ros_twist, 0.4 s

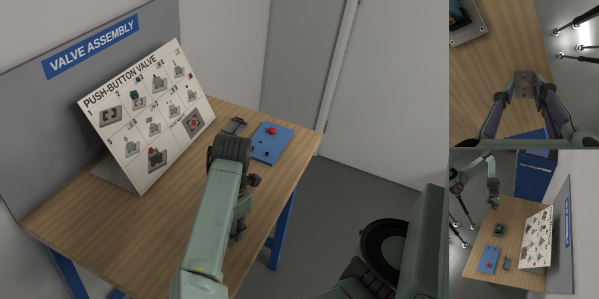R 549 -38 930, 0 0 -100, -93 37 0, 36. Base. Camera 340 411 1628, 33 -67 -67, -88 -47 3

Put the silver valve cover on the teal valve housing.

twist: {linear: {x: 0.074, y: -0.173, z: 0.101}, angular: {x: 0.01, y: 0.00, z: 0.35}}
gripper: {position: 0.001}
cmd_vel: {linear: {x: 0.000, y: 0.000}, angular: {z: 0.000}}
